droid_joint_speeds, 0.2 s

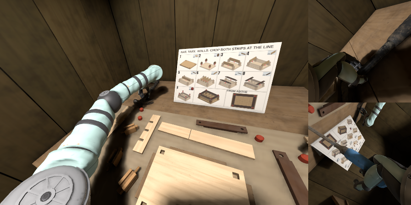R joints 85 83 -48 128 45 -48 8, 590 -167 255, 97 -15 -19, 18 97 15, 0, tips 8 22 101, 16 29 63, 5 29 58. L joints 84 62 -59 53 101 -135 158, 618 510 16, 0 0 -100, 26 -96 0, 20, tips 13 -23 105, 18 -56 105, 4 -56 105. Torso joints 155. Base. Head 37 25. Camera 199 56 401, 59 55 -59, 59 -79 -15

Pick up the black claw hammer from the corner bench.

[0.00, 0.00, 0.00, 0.00, 0.00, 0.00, 0.00, 1.00, 0.000, 0.000, 0.000, 0.000, 0.000, 0.000, 0.000, 0.000, 0.000, 0.00, 0.00, 0.00, 0.00, 0.00, 0.00, 0.00, 0.97, 0.001, -0.021, -0.004, 0.000, 0.011, -0.002, 0.000, 0.001, -0.001, 0.000, 0.000, 0.000, 0.00, 0.00, 0.00]
